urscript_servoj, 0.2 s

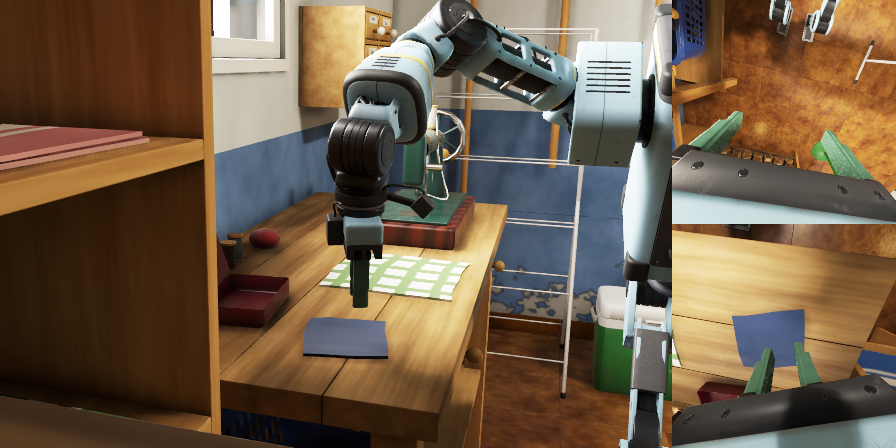R joints -22 132 9 71 133 -64 61, 504 -569 87, -12 -3 -99, 93 36 -12, 28. L joints 137 11 -85 96 108 -97 87, 432 -15 260, 0 0 -100, 0 100 0, 110. Torso joints 373. Camera 1416 -333 405, -93 -28 -23, -29 96 1
servoj([-0.3851, 2.2961, 0.1583, 1.2474, 2.3283, -1.1207, 1.0638]) # right
rq_move(189) # right
servoj([2.3859, 0.1970, -1.4777, 1.6824, 1.8819, -1.6842, 1.5181]) # left
rq_move(0) # left
set_torso([0.373])

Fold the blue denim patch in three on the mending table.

servoj([-0.5706, 2.3121, 0.2642, 1.0945, 2.3572, -1.1256, 1.1177]) # right
servoj([2.3844, 0.1960, -1.4785, 1.6810, 1.8817, -1.6837, 1.5175]) # left
